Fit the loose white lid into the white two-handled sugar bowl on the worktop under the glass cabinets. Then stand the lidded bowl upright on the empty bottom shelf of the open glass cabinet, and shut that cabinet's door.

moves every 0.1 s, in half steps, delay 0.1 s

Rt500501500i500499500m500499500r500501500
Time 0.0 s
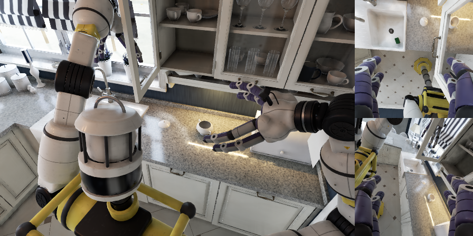C539 R539616397435547560546462580202t529383735i529616735m471616735r471384735e642683328 L414618523500600500597500475202t529617735i529383734m471383734r471617734e404592421

R495512513t500512500i500488500m500488500r500512500
R487528532500504502500
R478548554499506504500t500510499i500489499m500489499r500511499
R472562570497508503500t500506499i500490499m500490499r500510499
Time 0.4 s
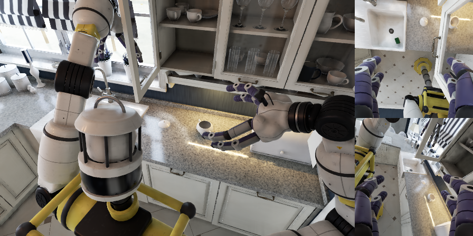C539 R537621404436547561548463579182t529396735i529604735m471604735r471396735e642686330 L414618523500600500597500475202t529617735i529383734m471383734r471617734e404592421

R471568577499508506500t500505500i500489500m500489500r500511500
R471568577499508506500t500506500i500488500m500488500r500512500
R471568577499508506500t500508500i500488500m500488500r500513500
R468568579499508506500t500508500i500488500m500488500r500512500
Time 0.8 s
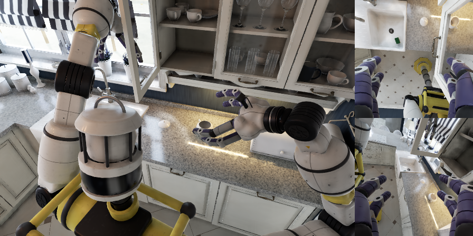C539 R530636421438546564554467577159t529404734i529589734m471589734r471411734e641694335 L414618523500600500597500475202t529617735i529383734m471383734r471617734e404592421

R468570579499508504500t500508500i500488500m500488500r500512500
R469570577499510504500t500508500i500488500m500488500r500512500
R469570575501510506500t500509500i500488500m500488500r500512500
R471568576501508506500t500510500i500488500m500488500r500512500e491536521
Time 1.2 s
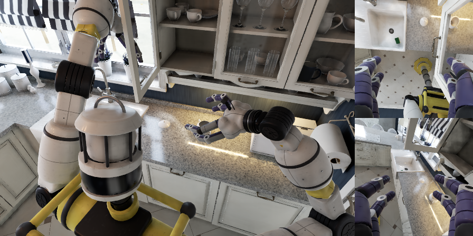C539 R524650437440545566560470574137t529414734i529576734m471576734r471424734e640700341 L414618523500600500597500475202t529617735i529383734m471383734r471617734e404592421

R471568577499508504500t500510500i500488500m500488500r500512500
R468568579499510504500t500510500i500488500m500488500r500512500
R469568577501510506500t500510500i500489500m500489500r500511500
R471568576501510506500t500511500i500495500m500495500r500505500
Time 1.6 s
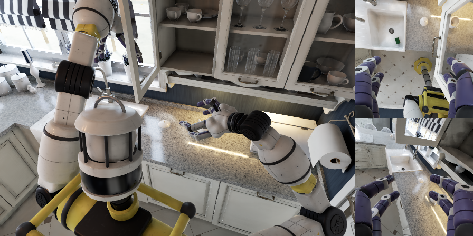C539 R517665454443545569565473571109t529427734i529561734m471561734r471439734e637707348 L414618523500600500597500475202t529617735i529383734m471383734r471617734e404592421

R471568577501510506500t500512500i500496500m500496500r500504500
R468568579499510504500t500512500
R469570577499510504500t500502500i500494500m500494500r500506500
R471568576501510504500t500507499i500484498m500484498r500516498
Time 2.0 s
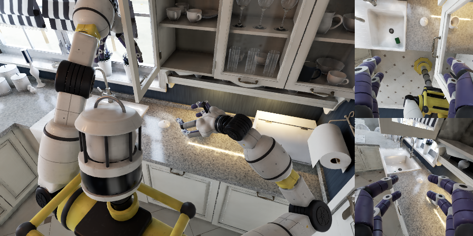C539 R509682474446544572571477567088t529441734i529556734m471556734r471445734e630717359 L414618523500600500597500475202t529617735i529383734m471383734r471617734e404592421

R471568576501510506500t500504500i500495500m500495500r500505500
R469568577501510506500t500512499i500490498m500490498r500509498
R469568577499510504500t500500501i500509501m500509501r500491501
R469568577499510504500r500491501
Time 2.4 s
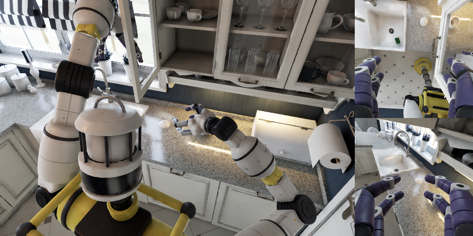C539 R502697492449543574575481563071t529449734i529546733m471546733r471454733e622726368 L414618523500600500597500475202t529617735i529383734m471383734r471617734e404592421

R471568577499510504500
R470570579501512504500
R468568579501512504500
R469570577501510506500
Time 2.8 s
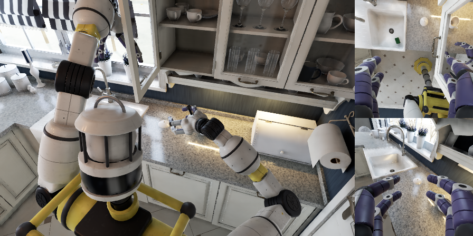C539 R495713509453543577580484558084t529445735i529555734m471555734r471445735e613734377 L414618523500600500597500475202t529617735i529383734m471383734r471617734e404592421

R469568577501510506500
R470570579499512504500
R468568579501512504500
R469570577501510504500
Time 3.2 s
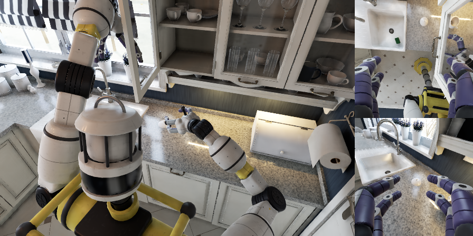C539 R488728527456543579584488553084t529445735i529555734m471555734r471445735e601743386 L414618523500600500597500475202t529617735i529383734m471383734r471617734e404592421

R469570577501510504500
R471568577501512504500
R469570577499512504500
R469568577499510504500
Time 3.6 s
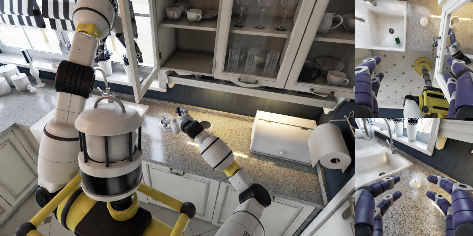C539 R483741542459543581587492548084t529445735i529555734m471555734r471445735e591748391 L414618523500600500597500475202t529617735i529383734m471383734r471617734e404592421

R469568577501510504500
R468570579501512504500
R469570577501512504500
R469568577501512504500
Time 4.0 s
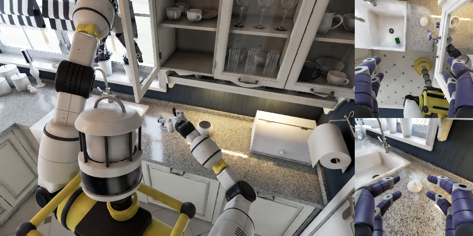C539 R475756560463543582590496543084t529445735i529555734m471555734r471445735e576752398 L414618523500600500597500475202t529617735i529383734m471383734r471617734e404592421

R471568577501512504500
R469570577499512504500
R473562566500510502500e413514522
R478548553502510502500e427512517
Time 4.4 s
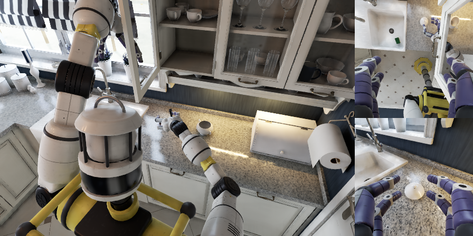C539 R469771577466543584593500538084t529445735i529555734m471555734r471445735e558754405 L414618523500600500597500475202t529617735i529383734m471383734r471617734e404592421

R487530530
R495512511
hold
hold
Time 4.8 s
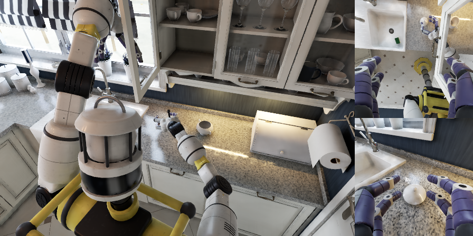C539 R466777583469542585594500534084t529445735i529555734m471555734r471445735e548755408 L414618523500600500597500475202t529617735i529383734m471383734r471617734e404592421

R500500502t500502500i500499500m500499500r500501500
R495506513t500513500i500488500m500488500r500512500
R490514526
R489520532t500513500i500488500m500488500r500512500
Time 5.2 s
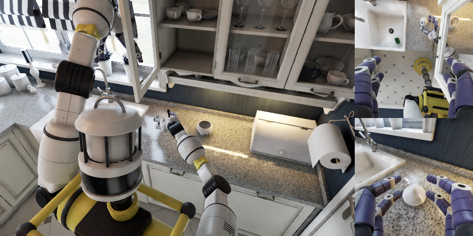C539 R465778586469542585594500534066t529455735i529546735m471546735r471453735e544753409 L414618523500600500597500475202t529617735i529383734m471383734r471617734e404592421

R492518529t500513500i500488500m500488500r500512500
R493514521t500513500i500488500m500488500r500512500
R495510513t500513500i500488500m500488500r500512500
R498506508t500506500i500489500m500489500r500512500
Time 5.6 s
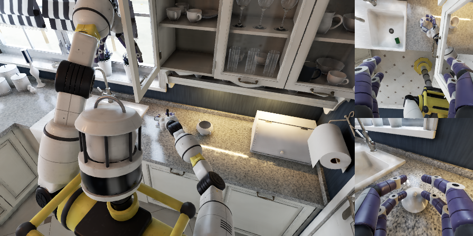C539 R463781591469542585594501534039t529469735i529534735m471534735r471465735e539751412 L414618523500600500597500475202t529617735i529383734m471383734r471617734e404592421

Rt500504500i500495500m500495500r500505500
Ri500499500m500499500r500501500
Rt500504499i500496499m500496499r500504499
Rt500506500i500495500m500495500r500506500
R500502502r500505500
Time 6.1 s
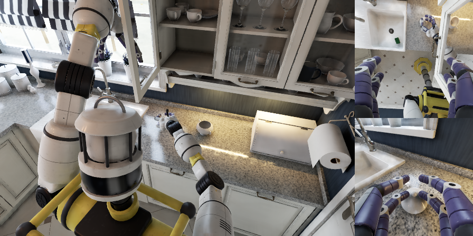C539 R463782591469542585594500534024t529477735i529526734m471526734r471474734e537750412 L414618523500600500597500475202t529617735i529383734m471383734r471617734e404592421

Rt500505500i500496500m500496500r500505500
Rt500506500i500495500m500495500r500505500
Ri500495500m500495500r500505500
Rt500505500i500495500m500500499r500500499
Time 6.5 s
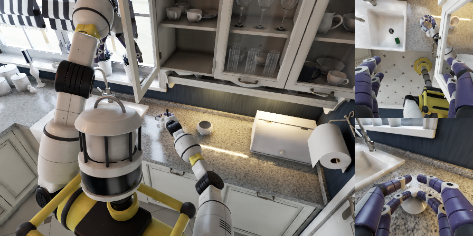C539 R463782591469542585594500534010t529484735i529520734m471522735r471479735e537750412 L414618523500600500597500475202t529617735i529383734m471383734r471617734e404592421

R500502500t500505500i500495500m500500499r500500499
Rt500505500i500495500
Ri500495500
Ri500495500
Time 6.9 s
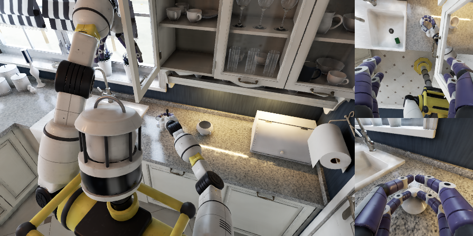C539 R463782591469542585594500534000t529490735i529515735m471522734r471479734e537750412 L414618523500600500597500475202t529617735i529383734m471383734r471617734e404592421

R500504500i500499500
Rt500504498i500496498m500496499r500504499
R500506500
Rm500495499r500505499
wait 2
R500502500
R500498500
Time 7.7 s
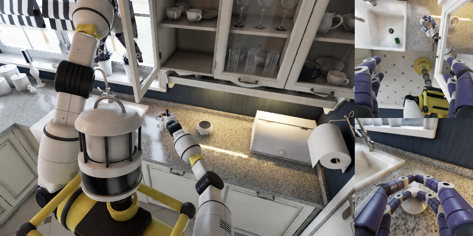C539 R463782591469542585594500534000t529491734i529513735m471522735r471480735e537750412 L414618523500600500597500475202t529617735i529383734m471383734r471617734e404592421

R500492500
R500484500
R500478500
R500476500t500502499
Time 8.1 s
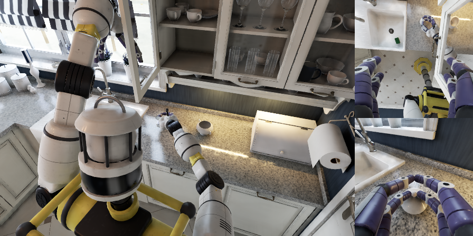C539 R463779591469542585594500534000t529491734i529513735m471522735r471480735e538749412 L414618523500600500597500475202t529617735i529383734m471383734r471617734e404592421

R500486500i500497499
hold
hold
R500500500
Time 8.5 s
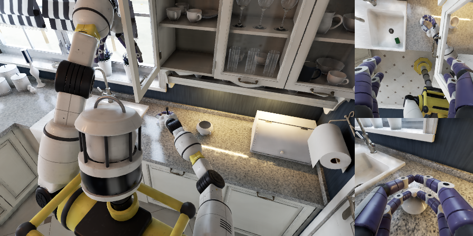C539 R463777591469542585594500534000t529491734i529513735m471522735r471480735e538748413 L414618523500600500597500475202t529617735i529383734m471383734r471617734e404592421

R500496500
R502476500
R509452498
R533436489500502500500
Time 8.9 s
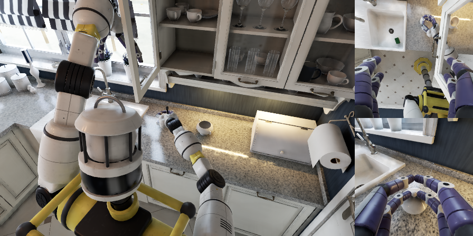C539 R464774591469542585594500534000t529491734i529513735m471522735r471480735e539748413 L414618523500600500597500475202t529617735i529383734m471383734r471617734e404592421

R562430481500504500500t500502499
R581432475498504500500e573494485
R590442475498504502500i500498499
R592456473500504502500
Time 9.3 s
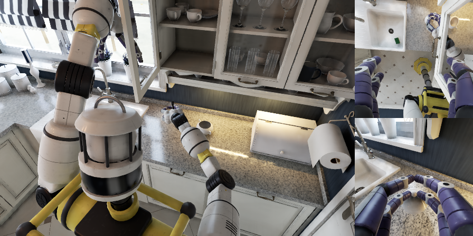C539 R478759587473543586595500530000t529491734i529513735m471521735r471480735e551745411 L414618523500600500597500475202t529617735i529383734m471383734r471617734e404592421

R599464471500504500500
R601476469500504500500
R605482470500504500500
R603492470500504502500
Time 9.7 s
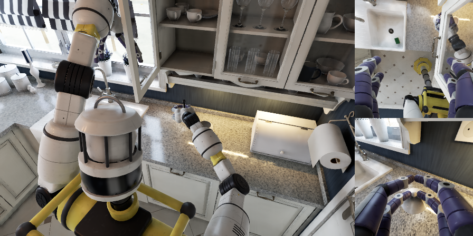C539 R500752580477542588597500526000t529491734i529513735m471521735r471480735e568746405 L414618523500600500597500475202t529617735i529383734m471383734r471617734e404592421

R607496468500506502500e568512460
R605500468498504500500e564510459
R605500470498504500500
R603502470500504502500
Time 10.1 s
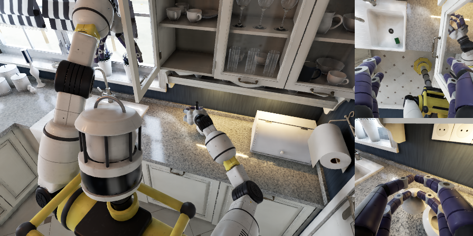C539 R525751572480542588598500522000t529491734i529513735m471521735r471480735e587749394 L414618523500600500597500475202t529617735i529383734m471383734r471617734e404592421

R603506470500504500500
R583512475500502500500
R564518481498502500500
R541524489498502500500
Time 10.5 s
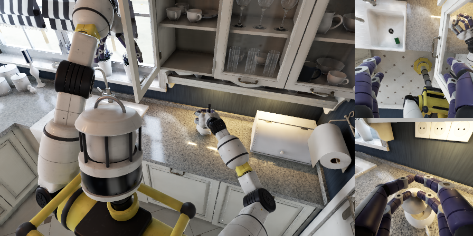C539 R544753566482542589598500519000t529491734i529513735m471521735r471480735e598750385 L414618523500600500597500475202t529617735i529383734m471383734r471617734e404592421

R526524493
R511516496
hold
hold
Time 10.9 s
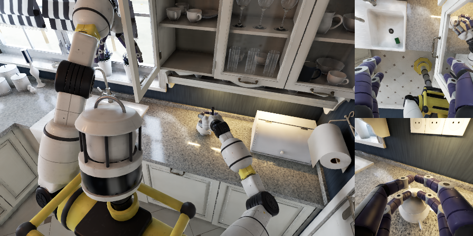C539 R547757565483542589598500519000t529491734i529513735m471521735r471480735e599751383 L414618523500600500597500475202t529617735i529383734m471383734r471617734e404592421

hold
R500502500
R500506500
R498510498
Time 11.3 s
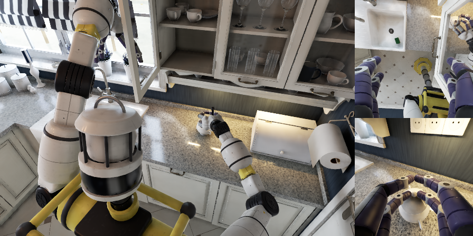C539 R547757565483543589598500519000t529491734i529513735m471521735r471480735e599752383 L414618523500600500597500475202t529617735i529383734m471383734r471617734e404592421

R498512498
R498512498
R500510500
R500510500
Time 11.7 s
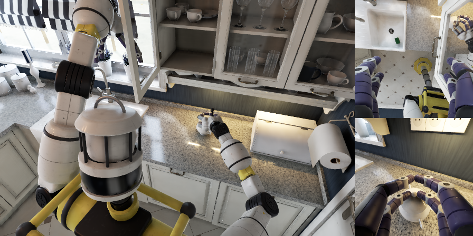C539 R547759565483542589598500519000t529491734i529513735m471521735r471480735e599753383 L414618523500600500597500475202t529617735i529383734m471383734r471617734e404592421

R500510500
R500508500
hold
R500500500
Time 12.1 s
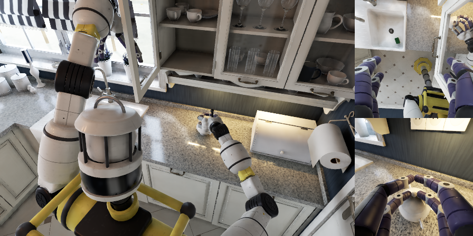C539 R547760565483542589598500519000t529491734i529513735m471522735r471480735e599754382 L414618523500600500597500475202t529617735i529383734m471383734r471617734e404592421

hold
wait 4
Rt500494501i500505501m500503500r500497500
Rt500471505i500535505m500530504r500469504
R500498498502500500500t500437505i500568503m500551504r500450504
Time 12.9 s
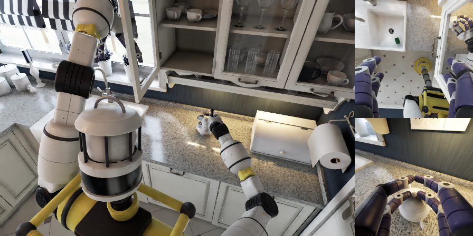C539 R547761565483542589598500519003t529487735i529516735m471523735r471478735e599753382 L414618523500600500597500475202t529617735i529383734m471383734r471617734e404592421

R503496497t500434501i500571499m500557501r500443501
R503498497504500501500i500546496m500545496r500454496
R501498496506500501500t500474494i500521495
R501500494506500501500t500487497r500487497
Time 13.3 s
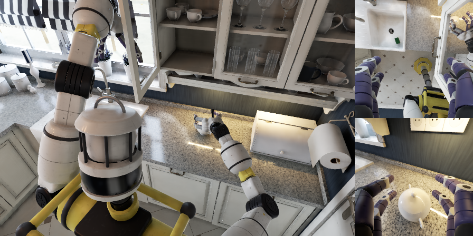C539 R547760565483541590598500519142t529419738i529587737m471581738r471420738e599754381 L414618523500600500597500475202t529617735i529383734m471383734r471617734e404592421

R501502494506500501500t500492498
R501514494506500501500t500499500
R501524494508500502500
R501536496508500502500i500499500
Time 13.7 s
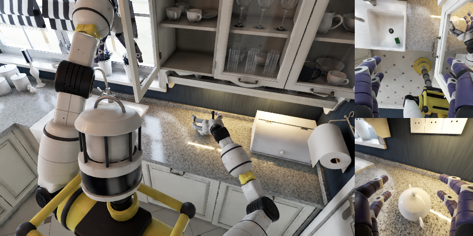C539 R547761563483537591598500519161t529407735i529593734m471592735r471408735e600758379 L414618523500600500597500475202t529617735i529383734m471383734r471617734e404592421

R501550496506500501500
R501556496506500501500
R501560494
R501558496504500501500
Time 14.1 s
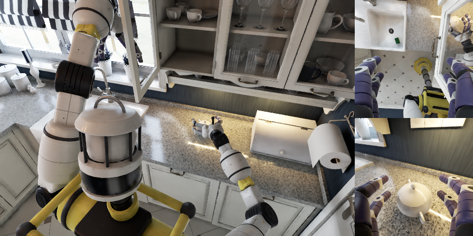C539 R548771562482533593598500519160t529407735i529593734m471592735r471408735e599765374 L414618523500600500597500475202t529617735i529383734m471383734r471617734e404592421

R500554498
R500544498
R500528500
R500514500
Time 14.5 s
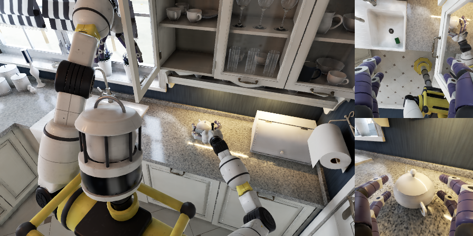C539 R548782562482531593598500519160t529407735i529593734m471592735r471408735e597771371 L414618523500600500597500475202t529617735i529383734m471383734r471617734e404592421

hold
hold
hold
Rt500512500i500487501m500489500r500512500
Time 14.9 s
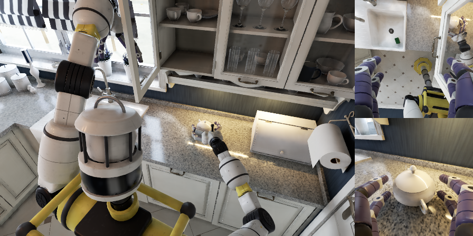C539 R548784562482531593598500519160t529407735i529593734m471592735r471408735e596772371 L414618523500600500597500475202t529617735i529383734m471383734r471617734e404592421

hold
Ri500488500m500489500r500512500
Rt500504500i500489500m500489500r500512500
Rt500503500i500489500m500489500r500512500
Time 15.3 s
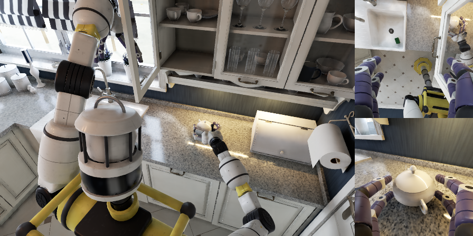C539 R548784562482531593598500519135t529419735i529579735m471581735r471420735e596772371 L414618523500600500597500475202t529617735i529383734m471383734r471617734e404592421

Rt500505500i500488500m500489500r500512500
Rt500508500i500488500m500488500r500512500
Rt500509500i500502500m500488500r500512500
Rt500509500m500488500r500504500
